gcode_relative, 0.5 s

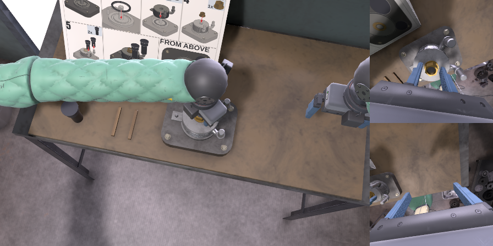R 575 -537 224, 0 0 -100, -22 -98 0, 106. L 623 -247 115, 0 0 -100, -78 -62 0, 43. Camera 319 -196 1047, 29 -1 -96, -2 -100 1

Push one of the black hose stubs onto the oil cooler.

T1 G91 G1 X0.1 Y0.1 Z0.0
T2 G91 G1 X0.8 Y10.6 Z27.8 A0.1 B0.1 C-0.1 S45.5
